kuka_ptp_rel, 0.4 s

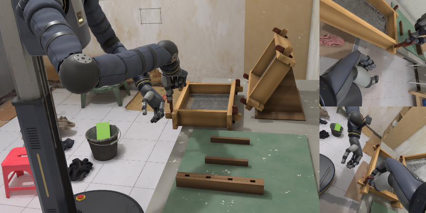R joints 50 55 -69 113 86 -52 -30, 425 -130 930, -5 5 -100, 22 97 4, 0, tips 15 37 124, 16 56 125, 7 45 64, -10 42 58, -22 42 52. L joints 12 34 -62 108 -147 30 -86, 341 -55 829, -24 -90 -37, -86 3 50, 24, tips 15 -27 124, 21 -67 125, 4 -66 125, -13 -67 122, -28 -69 109. Torso joints 773. Camera 472 -1287 1413, -7 91 -41, 100 4 -8

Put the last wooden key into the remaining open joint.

R: PTP_REL {A1 -0.29, A2 -0.08, A3 -0.11, A4 -0.22, A5 -0.15, A6 0.26, A7 -0.24}
R: GRIP(0.6)
L: GRIP(24.3)
